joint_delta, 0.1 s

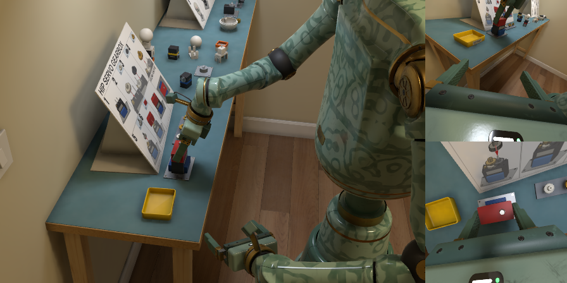R joints 30 20 -46 94 47 -104 -92, 485 -153 68, 37 -7 -92, -20 -98 0, 65. L joints -3 33 -22 88 129 -55 92, 366 149 52, 35 -89 -29, -93 -36 -4, 110. Torso joints 466. Base. Camera 480 1037 982, -6 -80 -60, -100 5 2

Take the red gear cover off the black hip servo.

R501499499498500501500488
